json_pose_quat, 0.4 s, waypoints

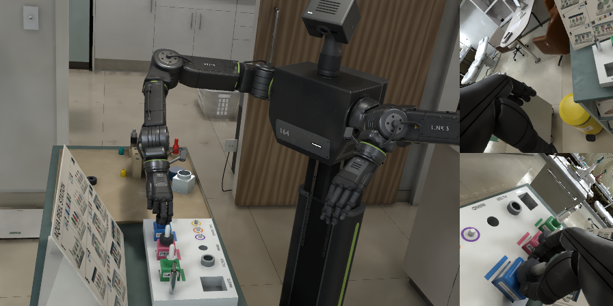R 554 -91 98, 0 -2 -100, 47 88 -2, 26, tips 13 20 104, 21 58 105, 5 58 105, -8 33 50, -18 33 45. L 453 344 290, 0 0 -100, -100 0 0, 81, tips 13 10 103, 18 -89 104, 3 -90 105, -11 -90 102, -24 -88 86. Base. Camera 1403 860 836, -69 -61 -39, -69 71 11
{"right": {"position": [0.554, -0.091, 0.098], "rotation": [0.002, 0.240, 0.971, -0.009], "gripper": 0.026, "thumb": [0.013, 0.020, 0.104], "index": [0.021, 0.058, 0.105], "middle": [0.005, 0.058, 0.105], "ring": [-0.008, 0.033, 0.050], "little": [-0.018, 0.033, 0.045]}, "left": {"position": [0.453, 0.344, 0.290], "rotation": [0.001, 0.707, -0.707, 0.000], "gripper": 0.081, "thumb": [0.013, 0.010, 0.103], "index": [0.018, -0.089, 0.104], "middle": [0.003, -0.090, 0.105], "ring": [-0.011, -0.090, 0.102], "little": [-0.024, -0.088, 0.086]}, "base": [0.000, 0.000, 0.000]}

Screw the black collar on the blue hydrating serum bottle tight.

{"right": {"position": [0.553, -0.090, 0.098], "rotation": [0.000, 0.518, 0.855, -0.002], "gripper": 0.011, "thumb": [0.014, 0.038, 0.099], "index": [0.019, 0.048, 0.103], "middle": [0.005, 0.049, 0.102], "ring": [-0.008, 0.034, 0.048], "little": [-0.018, 0.034, 0.044]}, "left": {"position": [0.453, 0.344, 0.289]}}
